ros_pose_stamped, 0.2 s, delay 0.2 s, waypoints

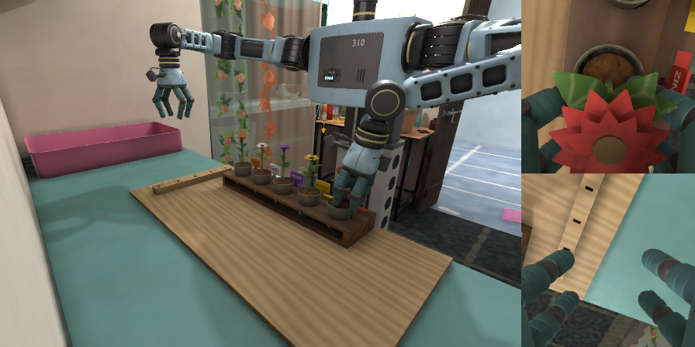R 489 -367 239, 0 0 -100, 42 -91 0, 48, tips 19 -32 131, 19 32 131, -19 32 131, -19 -32 131. L 367 193 100, 3 -17 -98, -98 -17 0, 25, tips 19 21 131, 19 -20 131, -19 -18 131, -19 18 131. Base. Camera 869 454 368, -63 -69 -36, -74 67 0
right_pose: {position: {x: 0.4892, y: -0.3668, z: 0.2387}, orientation: {x: -0.976, y: -0.218, z: -0.001, w: 0.001}}
right_gripper: {position: 0.0483}
right_thumb: {thumb_x: 0.0185, thumb_y: -0.0321, thumb_z: 0.1314}
right_index: {index_x: 0.0186, index_y: 0.0324, index_z: 0.1311}
right_middle: {middle_x: -0.0186, middle_y: 0.0324, middle_z: 0.1310}
right_ring: {ring_x: -0.0186, ring_y: -0.0317, ring_z: 0.1311}
left_pose: {position: {x: 0.3669, y: 0.1935, z: 0.1002}, orientation: {x: 0.763, y: -0.641, z: 0.067, w: 0.056}}
left_gripper: {position: 0.0246}
left_thumb: {thumb_x: 0.0187, thumb_y: 0.0206, thumb_z: 0.1308}
left_index: {index_x: 0.0186, index_y: -0.0201, index_z: 0.1308}
left_middle: {middle_x: -0.0186, middle_y: -0.0182, middle_z: 0.1307}
left_ring: {ring_x: -0.0186, ring_y: 0.0184, ring_z: 0.1310}
base: {forward: 0.0000, left: 0.0000, turn_left: 0.000}

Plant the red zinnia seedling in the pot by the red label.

right_pose: {position: {x: 0.4893, y: -0.3669, z: 0.2391}, orientation: {x: -0.977, y: -0.212, z: 0.001, w: 0.001}}
right_gripper: {position: 0.0476}
right_thumb: {thumb_x: 0.0185, thumb_y: -0.0315, thumb_z: 0.1315}
right_index: {index_x: 0.0186, index_y: 0.0319, index_z: 0.1310}
right_middle: {middle_x: -0.0186, middle_y: 0.0320, middle_z: 0.1310}
left_pose: {position: {x: 0.3629, y: 0.2039, z: 0.1002}, orientation: {x: 0.764, y: -0.639, z: 0.065, w: 0.056}}
left_gripper: {position: 0.0449}
left_thumb: {thumb_x: 0.0187, thumb_y: 0.0316, thumb_z: 0.1311}
left_index: {index_x: 0.0186, index_y: -0.0321, index_z: 0.1306}
left_middle: {middle_x: -0.0186, middle_y: -0.0320, middle_z: 0.1308}
left_ring: {ring_x: -0.0186, ring_y: 0.0318, ring_z: 0.1310}
base: {forward: 0.0002, left: 0.0000, turn_left: 0.000}
